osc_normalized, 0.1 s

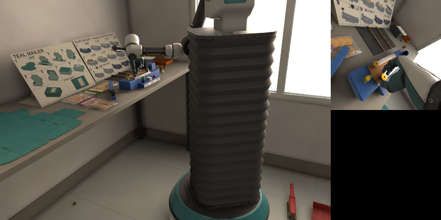R 414 -352 866, 0 0 -100, -14 -99 0, 20, tips 15 30 124, 24 65 125, 6 64 124, -9 41 57, -22 41 51. Base. Camera 394 1231 1277, -9 -92 -38, -99 11 -5

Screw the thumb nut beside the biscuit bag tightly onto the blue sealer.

[0.000, 0.005, -0.002, 0.015, -0.005, 0.316, 0.45, 0.000, 0.000, 0.000, 0.000, 0.000, 0.000, 0.000, 0.000, 0.000, 0.000, 0.000, 0.000, 0.000, 0.000, 0.000, 0.000, 0.000, 0.000]
